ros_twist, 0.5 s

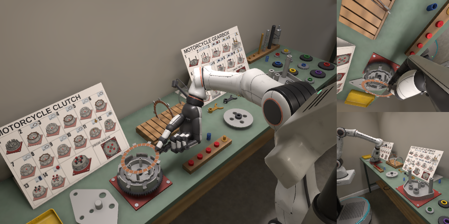R 494 232 985, -38 89 -24, -12 -31 -94, 0, tips 21 57 176, 24 74 178, 9 64 89, -15 61 80, -31 60 72. Base. Camera -196 434 1727, 74 -25 -63, -33 -95 -1

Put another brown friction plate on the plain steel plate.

twist: {linear: {x: -0.013, y: 0.010, z: -0.017}, angular: {x: 0.13, y: 0.06, z: 0.01}}
gripper: {position: 0.000}
thumb: {thumb_x: 0.000, thumb_y: 0.000, thumb_z: 0.000}
index: {index_x: 0.000, index_y: 0.000, index_z: 0.000}
middle: {middle_x: 0.000, middle_y: 0.000, middle_z: 0.000}
ring: {ring_x: 0.000, ring_y: 0.000, ring_z: 0.000}
little: {little_x: 0.000, little_y: 0.000, little_z: 0.000}
cmd_vel: {linear: {x: 0.000, y: 0.000}, angular: {z: 0.000}}
